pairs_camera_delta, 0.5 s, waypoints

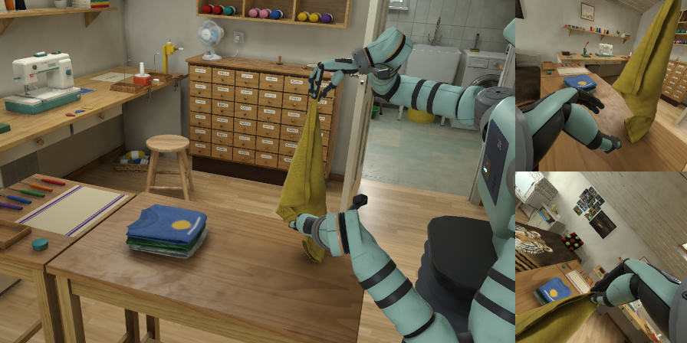R 141 -185 1058, -47 79 39, -88 -47 -10, 0, tips 10 31 105, 18 40 105, 5 43 106. L 132 129 978, 33 31 89, 88 23 -41, 56, tips 12 -5 104, 18 -73 106, 3 -74 105. Base. Camera 689, 5 -92 -40

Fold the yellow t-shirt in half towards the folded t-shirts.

R: position x=-6 y=-16 z=+1 rotation rx=-0.7 ry=+10.6 rz=+5.0 thumb thumb_x=+5 thumb_y=+27 thumb_z=-12 index index_x=-3 index_y=-16 index_z=-9 middle middle_x=-1 middle_y=-8 middle_z=-4 | L: position x=+3 y=-5 z=+5 rotation rx=+1.8 ry=-3.4 rz=-2.2 grip=+1 thumb thumb_x=+0 thumb_y=+0 thumb_z=+0 index index_x=+0 index_y=+0 index_z=-1 middle middle_x=+0 middle_y=+0 middle_z=+0 | base forward=+0 left=+0 turn_left=+0.0
